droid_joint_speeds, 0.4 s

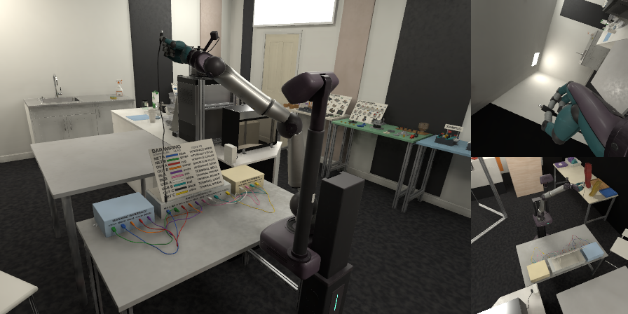R joints -49 16 3 40 123 -27 -31, 477 428 927, 35 86 38, 92 -38 0, 1, tips 19 35 106, 19 56 108, 7 45 62, -10 43 56, -22 42 50. Torso joints 704. Base. Camera -609 924 901, 73 -59 -34, -62 -79 4

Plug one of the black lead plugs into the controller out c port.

[0.00, 0.00, 0.00, 0.00, 0.00, 0.00, 0.00, 1.00, 0.000, 0.000, 0.000, 0.000, 0.000, 0.000, 0.000, 0.000, 0.000, 0.000, 0.000, 0.000, 0.000, 0.000, 0.000, 0.000, 0.000, 0.000, 0.000]
